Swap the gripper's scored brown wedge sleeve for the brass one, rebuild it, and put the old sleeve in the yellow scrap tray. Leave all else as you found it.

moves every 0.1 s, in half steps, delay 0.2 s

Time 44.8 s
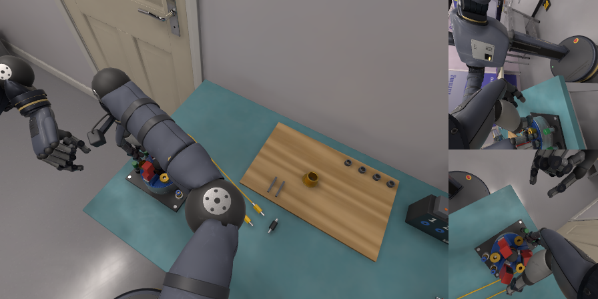C559 R458643332559580488422561515096t515488623i521606624m504606625r488604622l472604602e503595278 L416635324558582498504500600019t515477625i515430626m506456575r490460566l479461560e340618299

R499500424i507491504r500501500
R503502422i504489505m504494502e539502485
R496504460i501498501m504488503e504498498
R474504531m501496501r504490503e449496518
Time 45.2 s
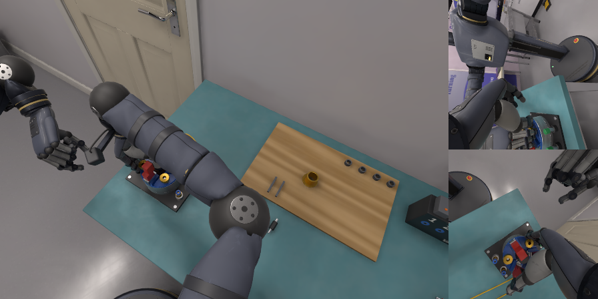C559 R457642320558581490421559517096t515488623i521605624m502612624r484614619l472604602e512595275 L415635324558582498504500600019t515477625i515430626m506456575r490460566l479461560e340618298

R476502585i499502499m501500500r501493502e425494524
R508502603e436496519
R532500562r499500500e478498505
R529498492r499502500e524498494
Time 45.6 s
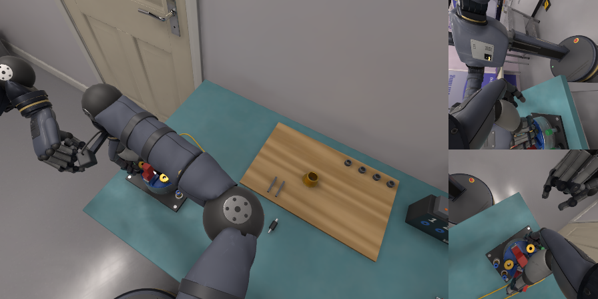C559 R454643327559580488422560515096t515488623i521604625m504606626r489605622l472604602e501595279 L416635324557582498504500600019t515477625i515430626m506456575r490460566l479461560e340618299

R517498444i500503499e554502483
R504496430r500501500
R499500422i509494503m501500500
R505502421i506490504m503495501
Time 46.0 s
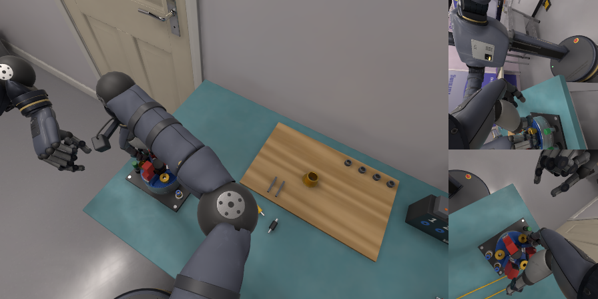C559 R458642327558581489421559517096t515488623i514614620m502608625r488607622l472604602e508594277 L416635324557582498504500600019t515477625i515430626m506456575r490460566l479461560e340618299

R498504460i501499501m504489503
R476504530i499504499m501497501r503490503
R462502562r501493502
R473500542m500501500
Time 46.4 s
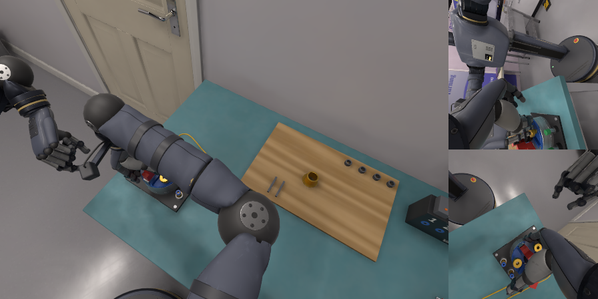C559 R457642317559580489421560516096t515488623i522603625m504606625r489610621l472604602e508595276 L417635323557582498504500600019t515477625i515430626m506456575r490460566l479461560e340618299

R491500510500500500500r499500500
Rr499502499
hold
hold
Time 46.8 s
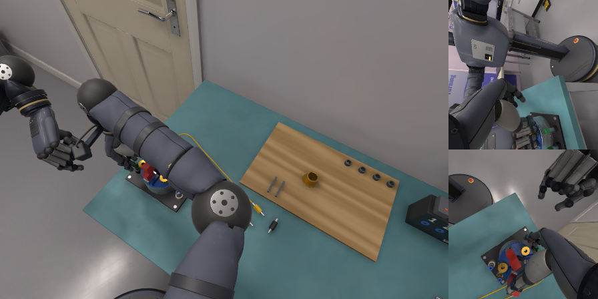C559 R452643324559580488422560515096t515488623i521604625m504606626r488605622l472604602e503595278 L416635324558582498504500600019t515477625i515430626m506456575r490460566l479461560e340618299

R495500504r500501500
R495500504
R498500501
hold
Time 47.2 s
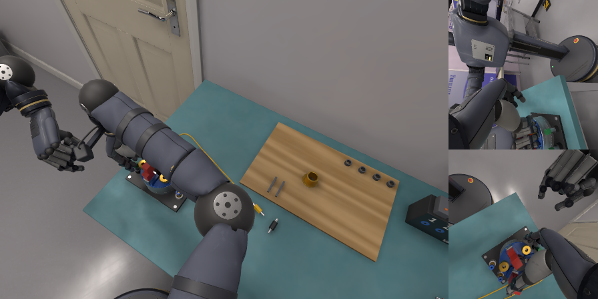C559 R452643325559580488422560515096t515488623i521604625m504606626r488607621l472604602e502595278 L416635324558582498504500600019t515477625i515430626m506456575r490460566l479461560e340618299

R500500500
hold
R503500507
R524500540
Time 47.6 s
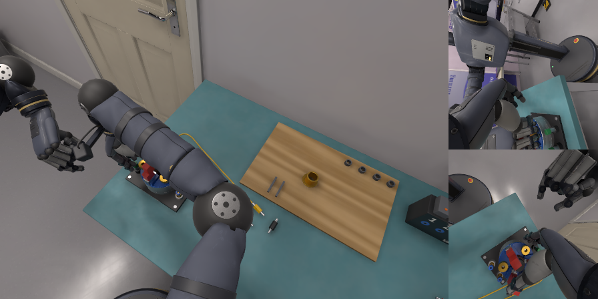C559 R452643325559580488421560515096t515488623i521604625m504606626r488607621l472604602e502595278 L416635324557582498504500600019t515477625i515430626m506456575r490460566l479461560e340618299

R541500563
R533500525e504494500
R517498469e541494489
R507498436
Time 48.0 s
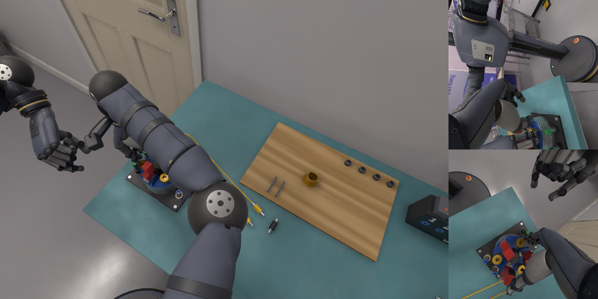C559 R457643333559580488422560515096t515488623i521604625m504606626r488607621l472604602e500595279 L416635324557582498504500600019t515477625i515430626m506456575r490460566l479461560e340617298

R503500427i503499501
R505500430i504493503
R507504440i502496501m504491502
R510504458i501500500m502492502r503493502
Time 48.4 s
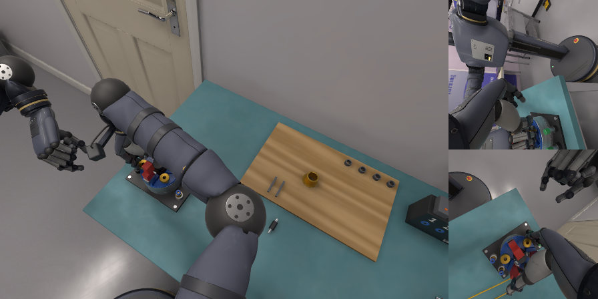C559 R457642322558581490421559516096t515488623i520607624m501615623r486610621l472604602e510595276 L416635324558582498504500600019t515477625i515430626m506456575r490460566l479461560e340618298

R507504477m500498500r502490503
R500500491m500501500
Rr500500501
Rr500501500
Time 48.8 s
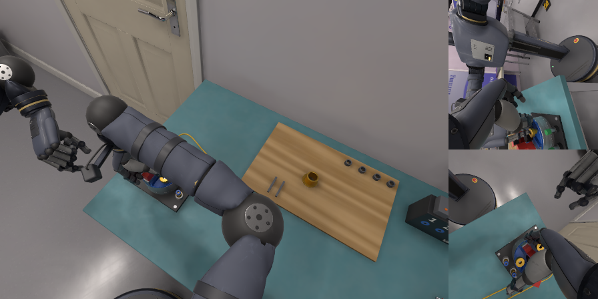C559 R458643314559580489421560515096t515488623i521606624m504605625r488606622l472604602e514596274 L416635324557582498504500600019t515477625i515430626m506456575r490460566l479461560e340618299

R499500498r500501500
R496500506
R476500541
R462500578
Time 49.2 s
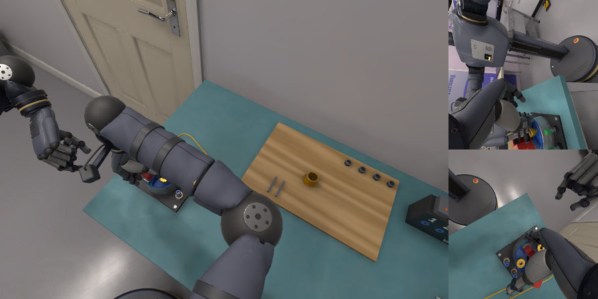C559 R458642314559580488421560515096t515488623i521606624m504606625r488606622l472604602e513596275 L416635324557582498504500600019t515477625i515430626m506456575r490460566l479461560e340618299

R490500596
R528500588r498500500e460488509
R537500530
R524498465
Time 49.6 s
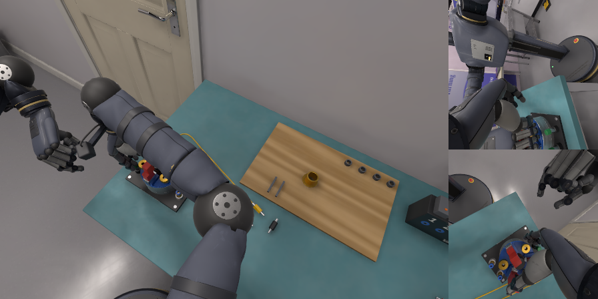C559 R455643330559580488422560515096t515488623i521606624m504606625r488607622l472604602e499594279 L416635324558582498504500600019t515477625i515430626m506456575r490460566l479461560e340618298

R509498435
R501498428i503496502
R503500427i503490505
R503502437i502495502m504490503
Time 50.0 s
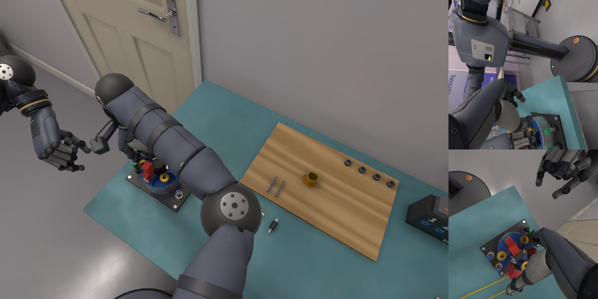C559 R457642325558581489421559516096t515488623i519613621m500612624r487607622l472604602e509595276 L416635324558582498504500600019t515477625i515430626m506456575r490460566l479461560e340618299

R485504496i501499500m502493501r504493502
R468504562i500501500m500498500r503491503
R490502596m500501500r500494502e427490523
R525502587r500498501e455488513
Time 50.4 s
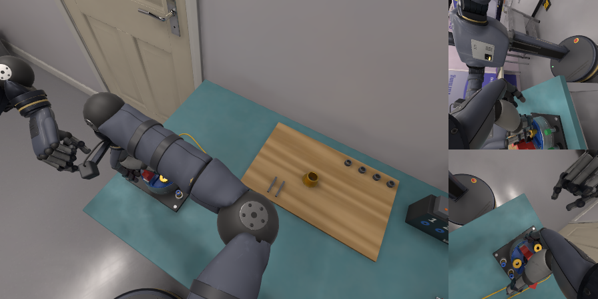C559 R455642319558581489421559515096t515488623i521604624m504605625r489609621l472604602e505595277 L417635323557582498504499600019t515477625i515430626m506456575r490460566l479461560e340618299

R534500529r499501500
R523498464r499502499
R511496434
R501500428i503496502
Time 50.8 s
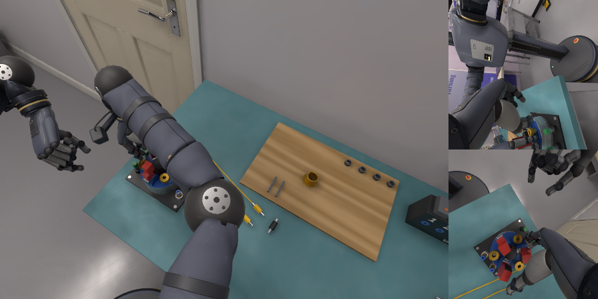C559 R458643331559580488421560515096t515488623i520607624m504606625r488606622l472604602e504594278 L416635324558582498504500600019t515477625i515430626m506456575r490460566l479461560e340618298

R503502427i504489505
R501502438i502494502m504490503
R487502495i501499500m502492501
R470502561i500502499m501498500r503491503
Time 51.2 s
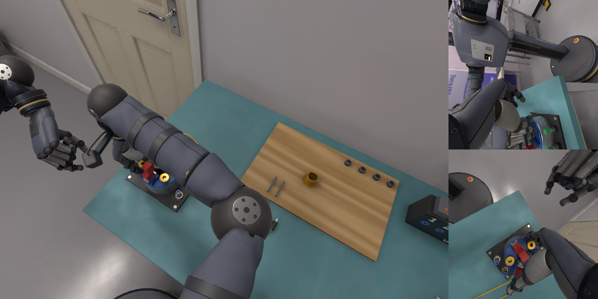C559 R457642318558581490421559516096t515488623i520605624m503609625r484614619l472604602e512595275 L415635324558582498504500600019t515477625i515430626m506456575r490460566l479461560e340618298

R488502597m501501500r500495502e428488520
R523502588e454488514
R534500529m500501500r499501500e504496498
R523498464
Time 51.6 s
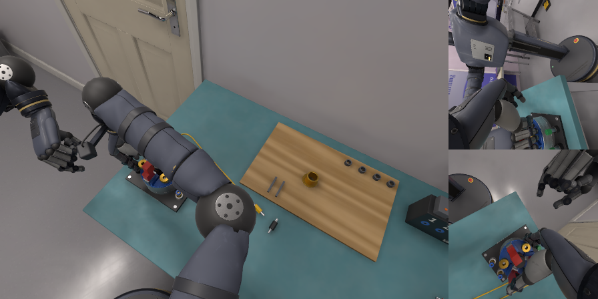C559 R455642330559580488422560515096t515488623i521601626m504606625r489605622l472604602e500594279 L416635324558582498504500600019t515477625i515430626m506456575r490460566l479461560e340618299

R511498434
R502500425i506501500r500501500
R502502420i509494504
R506500428497492497500i504498501m503492502
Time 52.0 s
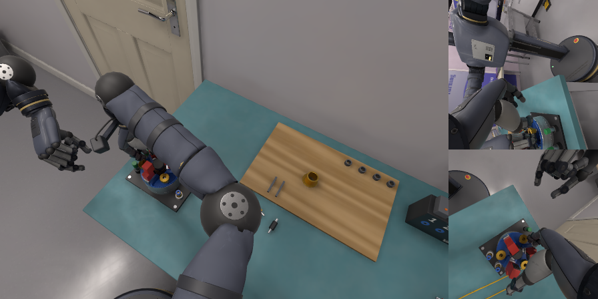C559 R457642326558581489421559517096t515488623i516611621m502610624r488606622l472604602e509595276 L416635324557582498504500600019t515477625i515430626m506456575r490460566l479461560e340618299

R504500448497460497500i501501500r503494502
R497498473497426499500i499501500m500499500r501496501e507496497
R493496490497410499500r500499500e502490499
R496496495499408498500
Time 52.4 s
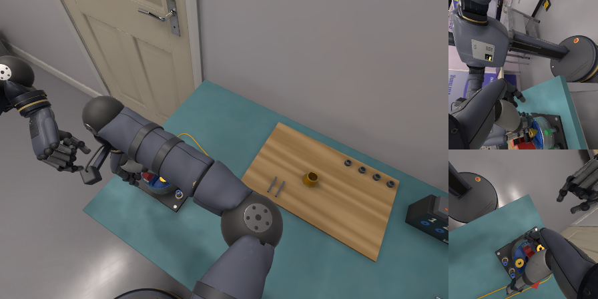C559 R458642313560580501420560500096t515488623i522605624m504606625r488607622l472604602e514595274 L417635323557582498504500600019t515477625i515430626m506456575r490460566l479461560e340618299

R503498501500408500500
R507498506498408501500
R507502510498408501500
R505504515500408500500
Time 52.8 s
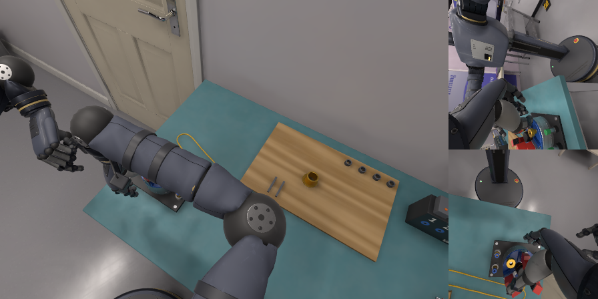C559 R457641314546580539439560449096t515488623i521606624m504606625r488606622l472604602e515595273 L416635324558582498504500600019t515477625i515430626m506456575r490460566l479461560e340618298

R502506519502408499500e513500494
R501506523500406500500e511498495
R502508530500406500500e507500497
R505508537500414500500
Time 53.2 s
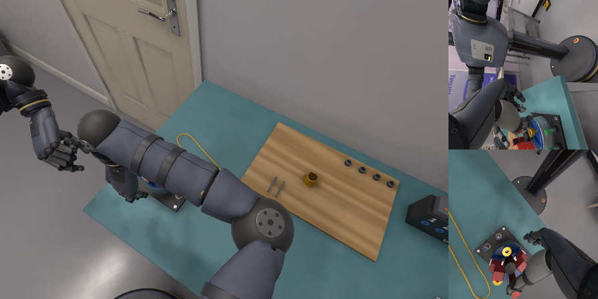C559 R456642319510580559486560421096t515488623i521606624m504606625r488606622l472604602e518596272 L416635324558582498504500600019t515477625i515430626m506456575r490460566l479461560e340617298

R520504541500446500500
R539502540500480500500
R553500536
R567500538
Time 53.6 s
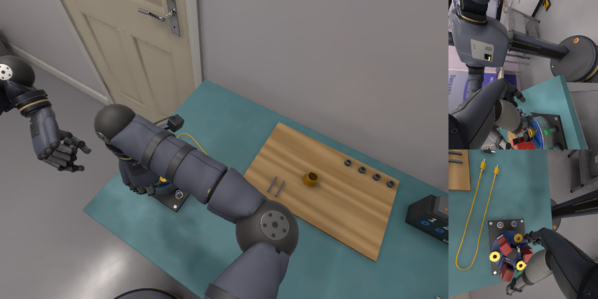C559 R458643326480580556526560424096t515488623i518608623m504606625r488606622l472604602e520596271 L416635324557582498504500600019t515477625i515430626m506456575r490460566l479461560e340617298

R569502544i506489505
R559506535m506488504
R515506489i500499500m502492502r504490504
R460502439i499501500m500499500r502493502e514496492
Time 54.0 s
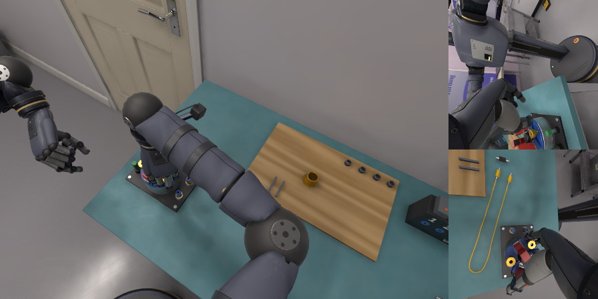C559 R470643332480581555525559423096t515488623i522605624m503609625r485616618l472604602e524596268 L416635323557582498504499600019t515477625i515430626m506456575r490460566l479461560e340617298

R420496441r500499500
R409496477
R456500515m500501500
R520502535
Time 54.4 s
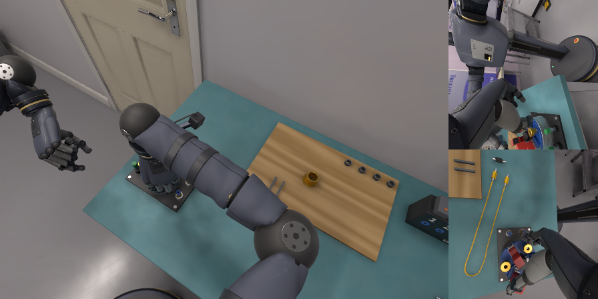C559 R461643324480580557526560425096t515488623i521606624m504606625r488606622l472604602e521596271 L416635323557582498504500600019t515477625i515430626m506456575r490460566l479461560e340617298

R555500537
R571500537
R570502541i507488506
R559506535m506488503
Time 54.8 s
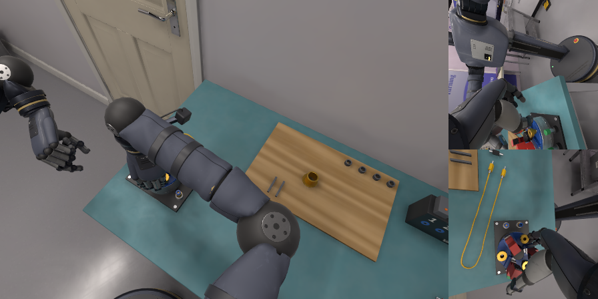C559 R463643328480581555525559423096t515488623i518614620m499613623r488606621l472604602e522596270 L416635323558582498504499600019t515477625i515430626m506456575r490460566l479461560e340617298

R516506491i500499500m502492502
R473502442m500499500r502491503e522498486
R468496442i499504499r500498501
hold
